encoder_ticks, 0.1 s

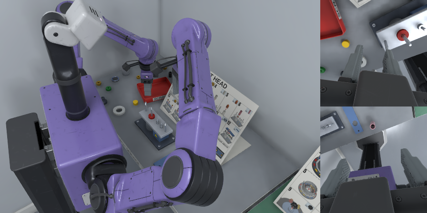R joints 152 37 75 103 9 -129 112, 341 -110 444, 0 0 -100, 0 -100 0, 94. L joints 162 63 21 133 -44 -88 48, 374 271 175, 0 -1 -100, -44 -90 1, 39. Torso joints 823. Base. Camera 24 -636 1014, 29 65 -70, 91 -41 0
3779,2465,2903,3221,2151,586,3320,94,3895,2763,2291,3557,1552,1051,2597,39,823,0,0,2048

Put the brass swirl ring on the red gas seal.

3779,2467,2903,3223,2150,585,3320,94,3889,2966,2266,3498,1478,874,2587,39,823,0,0,2048
